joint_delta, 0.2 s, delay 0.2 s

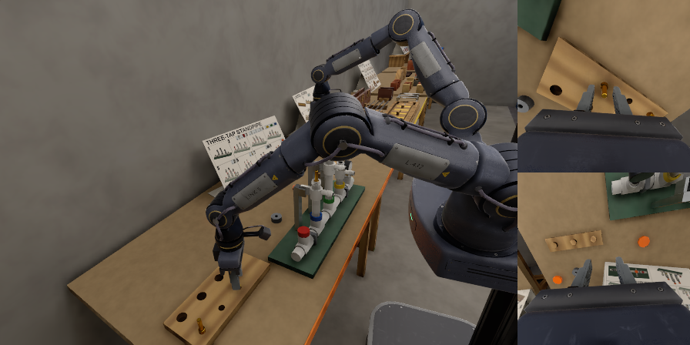R joints 9 33 -6 79 -18 64 7, 522 -360 242, -1 0 -100, 23 97 0, 44. L joints 14 61 -7 64 -17 51 13, 590 350 56, 0 0 -100, -34 94 0, 34. Torso joints 594. Base. Camera 281 785 628, 39 -80 -45, -91 -40 -9

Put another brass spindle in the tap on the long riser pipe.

L501502500500500498500466 B500500500
